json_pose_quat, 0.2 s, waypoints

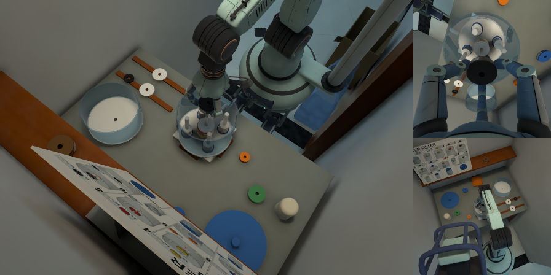R 347 -38 212, 0 0 -100, 100 2 0, 48, tips 0 -32 146, 28 16 146, -28 16 146. Base. Camera 713 192 916, -36 -22 -91, -62 79 6
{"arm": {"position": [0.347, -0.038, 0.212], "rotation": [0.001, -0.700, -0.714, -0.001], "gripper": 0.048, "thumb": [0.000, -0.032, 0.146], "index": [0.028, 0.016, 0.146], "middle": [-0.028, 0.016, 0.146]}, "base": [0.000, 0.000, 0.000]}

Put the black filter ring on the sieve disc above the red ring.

{"arm": {"position": [0.347, -0.038, 0.208], "gripper": 0.033, "thumb": [0.000, -0.017, 0.141], "index": [0.007, 0.006, 0.137], "middle": [-0.007, 0.004, 0.137]}}
